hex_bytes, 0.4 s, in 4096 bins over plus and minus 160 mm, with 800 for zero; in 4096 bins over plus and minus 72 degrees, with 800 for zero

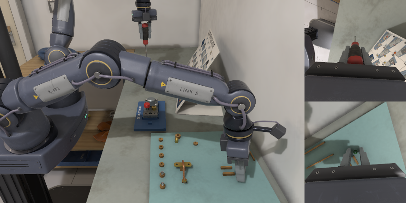R 222 470 456, 16 98 -7, -40 0 -92, 23. L -43 249 1147, 1 100 0, 96 -1 26, 29. Base. Camera 1350, -2 47 88, 100 4 0

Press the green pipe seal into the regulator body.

7F880083E800800800E2D800800800800800800FCB800800800
